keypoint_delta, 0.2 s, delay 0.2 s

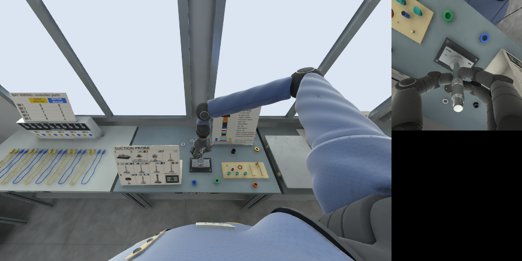R 36 776 476, -1 100 0, -88 -1 -47, 8, tips 0 -18 158, 15 11 160, -15 12 160. Base. Head -9 48. Camera 943, 0 75 66, 100 0 0

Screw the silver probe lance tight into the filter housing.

R500500500496501481507501519t500506497i500494496m500493497
